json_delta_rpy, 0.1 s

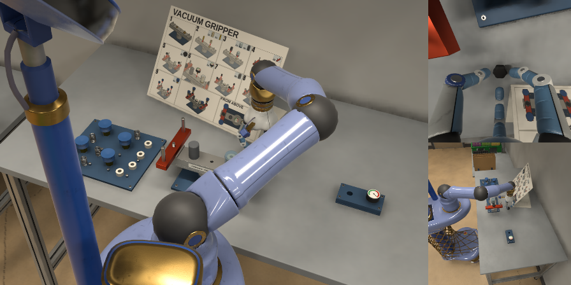R 565 -128 51, 0 0 -100, 82 57 0, 39, tips 0 -27 147, 24 14 147, -24 14 146. Base. Camera -602 -137 1145, 73 9 -68, 13 -99 1

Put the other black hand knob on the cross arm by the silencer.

{"arm": {"position": {"x": 0.3, "y": 0.0, "z": -2.4}, "index": {"index_x": -1.1, "index_y": -0.2, "index_z": 0.1}}}
